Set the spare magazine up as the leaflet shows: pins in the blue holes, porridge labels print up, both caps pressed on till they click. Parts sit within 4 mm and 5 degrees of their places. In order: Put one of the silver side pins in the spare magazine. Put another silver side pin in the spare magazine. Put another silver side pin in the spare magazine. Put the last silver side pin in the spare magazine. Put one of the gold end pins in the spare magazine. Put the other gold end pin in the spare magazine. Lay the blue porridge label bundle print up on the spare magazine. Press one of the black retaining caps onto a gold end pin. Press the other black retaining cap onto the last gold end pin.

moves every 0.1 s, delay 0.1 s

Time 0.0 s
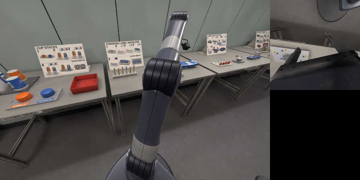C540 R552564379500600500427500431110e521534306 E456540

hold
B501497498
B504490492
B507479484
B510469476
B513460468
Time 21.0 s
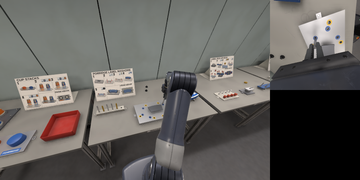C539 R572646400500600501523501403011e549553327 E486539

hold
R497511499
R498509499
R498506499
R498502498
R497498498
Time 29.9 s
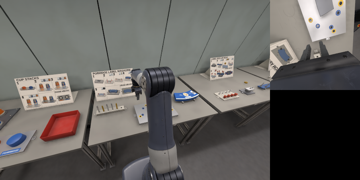C539 R505636391505600501524500403032e520543315 E486539

R455500493
R457500494499500501500
R457500494499500502500
R456499494
R455500493
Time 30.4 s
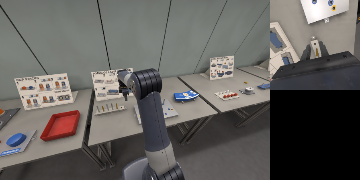C539 R481636388503600501524500403032e511546316 E486539

R456500493500500502500
R457501493
R459507494
R464517495500500501500
R480528497
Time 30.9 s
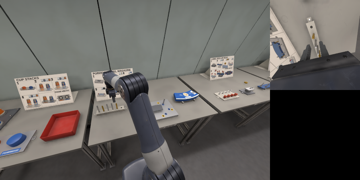C539 R456638385501600500524500403032e499551318 E486539

R493536498
R500535499500500501500
R501527499
R501518499
R501510500
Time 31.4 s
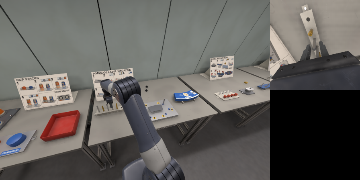C539 R451655384500600500524500403032e494558322 E486539

R501504500
hold
hold
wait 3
R502498500
R503498500
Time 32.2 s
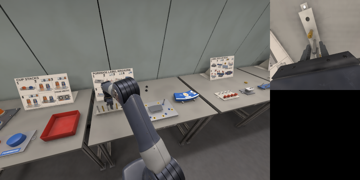C539 R450658385500600500524500403032e493559323 E486539

hold
hold
hold
R501499499500500500468
hold
hold
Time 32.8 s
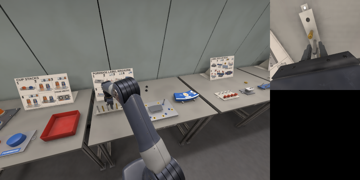C539 R451657385500600500524500403023e493559323 E486539

hold
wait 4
R501498500
R501496500
R501493499
R501491499
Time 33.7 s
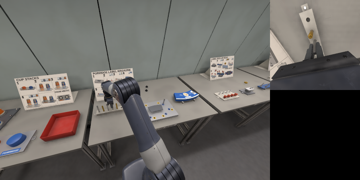C539 R451657385500600500524500403011e493559323 E486539

R501489499
R502488499
R501488500
R501489500
R501488499
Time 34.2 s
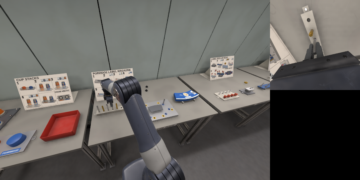C539 R451652385500600500524500403011e494557322 E486539

R501486499
R501481499
R503477497
R511476491
R520479484
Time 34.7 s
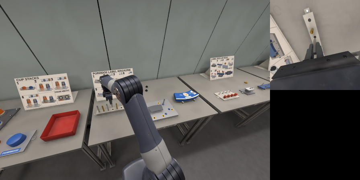C539 R451643385500600500524500403011e496554319 E486539

R530486479
R537495477
R541499480
R545500485
R547500491
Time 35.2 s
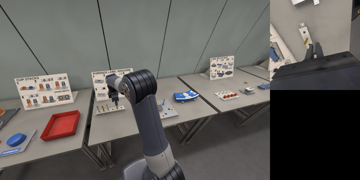C539 R467638375500600501524501403011e507543309 E486539

R548500496
R548499499
R548499499
R548499499
R547499499
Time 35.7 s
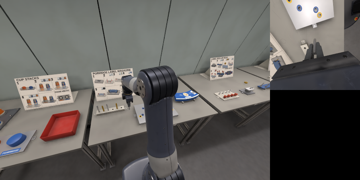C539 R493638372500600500524500403011e518537303 E486539

R548499499
R547499500
R547499500
R547499500
R548499499
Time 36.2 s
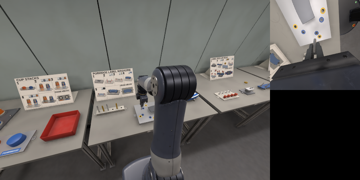C539 R518638372500600500524500403011e528535300 E486539

R548499499
R547499500
R547500500
R546500500
R546500500
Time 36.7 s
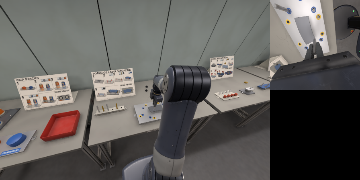C539 R544638372500600500524500403011e536535300 E486539

R546500500
R544501499
R536509499
R524518500
R513522500
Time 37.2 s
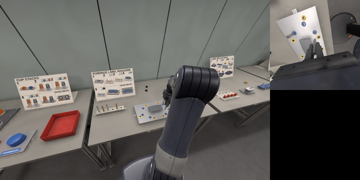C539 R567640372500600500524500403011e544537303 E486539

R504521500
R500516499
R500510500
R500505500
R500502500
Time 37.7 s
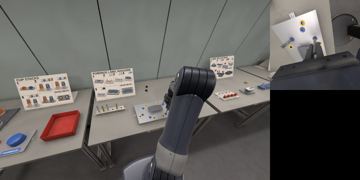C539 R571650372500600500524500403011e547540308 E486539

hold
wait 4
R499500499
hold
hold
hold
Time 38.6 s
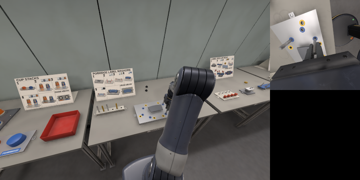C539 R571650372500600500524500403011e547540309 E486539

hold
R499500499
hold
R500501499
R500501498
R500502498
R500502499
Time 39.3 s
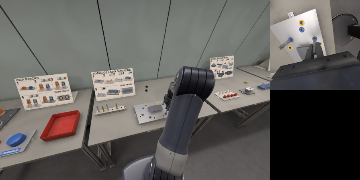C539 R570651372500600500524500403011e547540309 E486539

R500504500
R500505500
R500505500
R500505499
R500505499
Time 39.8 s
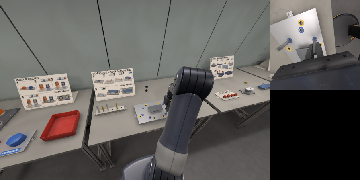C539 R570654372500600500524500403011e548541310 E486539

R500505499
R500505499
R500505499
R500505499
R500503499
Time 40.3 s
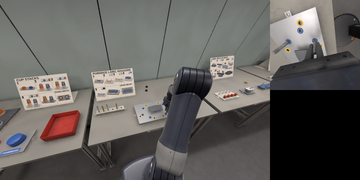C539 R570657372500600500524500403011e548542312 E486539

R500502499
hold
hold
hold
R500500499500500500521
hold
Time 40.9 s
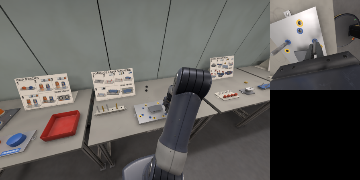C539 R571658372500600500524500403011e548543312 E486539

hold
hold
hold
hold
hold
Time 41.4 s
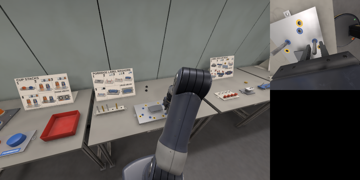C539 R571658372500600500524500403032e548543313 E486539

hold
R500497500
R499493500
R499488499
R500484499
R500479500
R500477500
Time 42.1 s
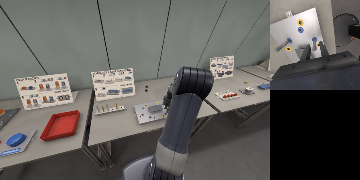C539 R570653372500600500524500403032e547541310 E486539

R499473499
R495470499
R482473501
R468479502
R459489502
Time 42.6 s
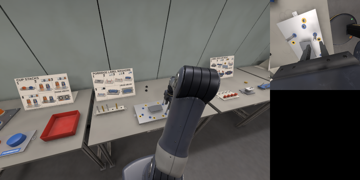C539 R567639372500600501524501403032e543537303 E486539

R454496502
R453500503
R453499503
R453499503
R453500503
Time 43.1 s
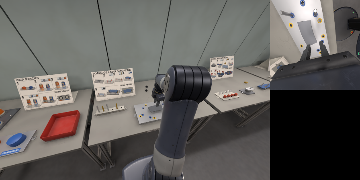C539 R543636374501600500524500403032e535535301 E486539

R453501503
R453501503
R453500504
R453500504
R453500504
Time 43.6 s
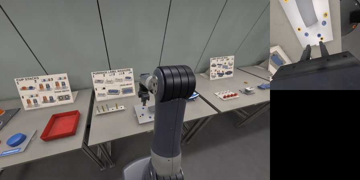C539 R517636376501600500524500403032e527536303 E486539

R453499504
R453499503
R454499503
R453499503
R454499503
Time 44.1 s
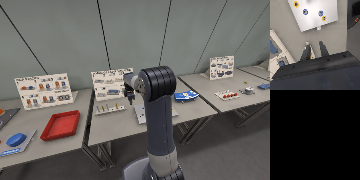C539 R491636378501600500524500403032e517539307 E486539

R454499503
R454499503
R453499504
R454499503
R453499503
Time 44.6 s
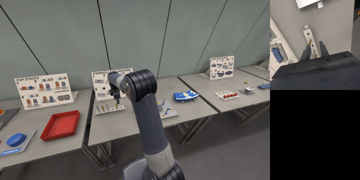C539 R465636380501600500524500403032e505546313 E486539

R455500503
R460510503
R468521502
R482529501
R494533501
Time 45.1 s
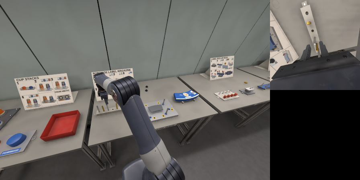C539 R442641382501600500524500403032e492556319 E486539

R501529500
R502524499
R502517499
R502511499
R501506499
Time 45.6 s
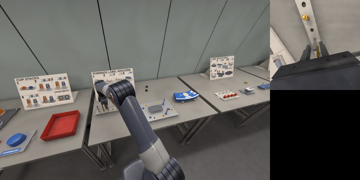C539 R440655383500600500524500403032e488562322 E486539

R501502499
R501500500
hold
hold
hold
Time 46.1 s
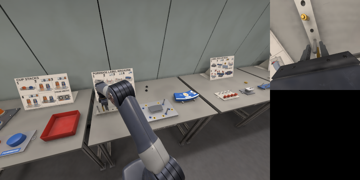C539 R440658383500600500524500403032e488562323 E486539

hold
hold
R502499499
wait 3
R501498500500500500468
hold
R502499499
hold
hold
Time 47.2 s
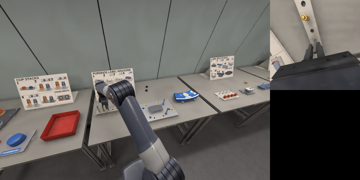C539 R441657383500600500524500403012e488562323 E486539

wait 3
R501498500
R501496500
R501492500
R501490500
R501489500
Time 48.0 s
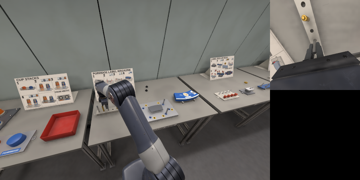C539 R441656383500600500524500403011e488562322 E486539

R501489500
R501489500
R501489499
R501487499
R501485499
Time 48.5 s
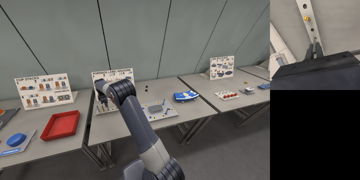C539 R441651383500600500524500403011e489560321 E486539

R502482499
R504479499
R512476497
R522477495
R535485492
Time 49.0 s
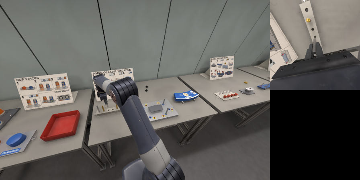C539 R443641382500600500524500403011e492556318 E486539

R543493491
R547498494
R547499497
R549499500
R548499503
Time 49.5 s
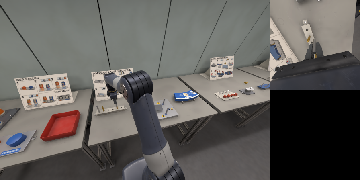C539 R464638379500600500524500403011e505545312 E486539

R547499506
R546499507
R547499508
R547499507
R548499507
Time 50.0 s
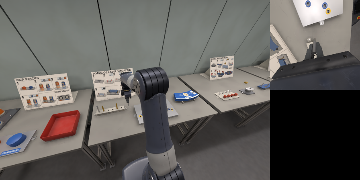C539 R490638383500600500524500403011e516542311 E486539

R547499507
R546500507
R544502506
R536510505
R525518504
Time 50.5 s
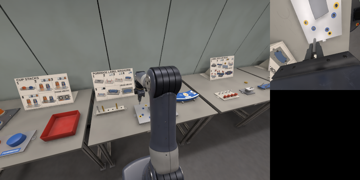C539 R514638387500600500524500403011e525541312 E486539

R512522502
R505520500
R501515499
R500510499
R499505499
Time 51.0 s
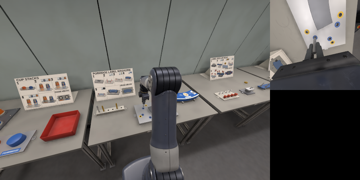C539 R521648388500600500524500403011e527543317 E486539

hold
R500500499
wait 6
R500500499
hold
hold
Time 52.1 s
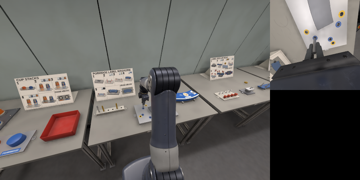C539 R521650388500600500524500403011e527544318 E486539

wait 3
R500500499
R500501499
R501501499
R501501499
R501502499
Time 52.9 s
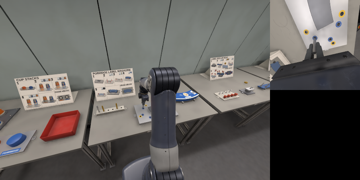C539 R521651387500600500524500403011e527544318 E486539

R500502499
R500503499
R501504499
R501505499
R501505499
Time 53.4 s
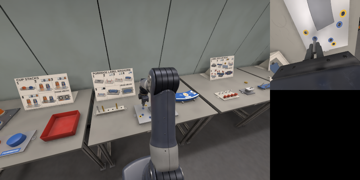C539 R521653387500600500524500403011e527545319 E486539

R500505499
R500505499
R500505499
R500505499
R500504499
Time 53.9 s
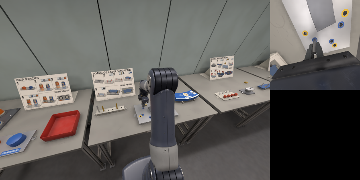C539 R521656387500600500524500403011e527546320 E486539

R500504499
R500503499
hold
R500500499
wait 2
R500500499500500501521
hold
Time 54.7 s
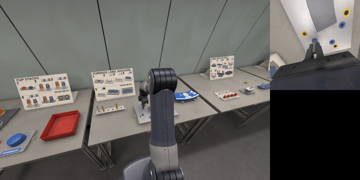C539 R521658387501600500524500403011e527546321 E486539

hold
R501500500
hold
hold
hold
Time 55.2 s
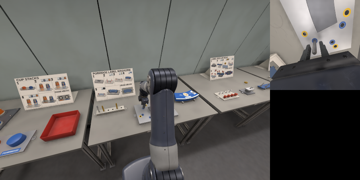C539 R521658387500600500524500403032e527547321 E486539

hold
R500496499
R500493499
R500488499
R501483499
R501479499
